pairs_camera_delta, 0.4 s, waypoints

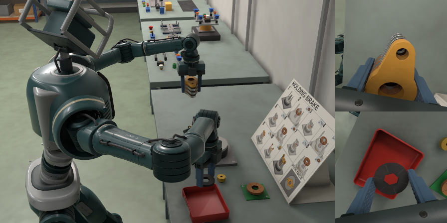R 120 211 1288, 1 89 46, 60 -38 70, 57. L 100 -96 1742, 2 89 46, 100 -6 8, 58. Base. Camera 883, -1 -89 -46

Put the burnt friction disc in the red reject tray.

R: position x=-3 y=+13 z=-12 rotation rx=-0.1 ry=-1.3 rz=-0.6 grip=-10 | L: position x=-1 y=-3 z=-2 rotation rx=+0.0 ry=+0.0 rz=-0.1 grip=-10 | base forward=+0 left=+0 turn_left=+0.0
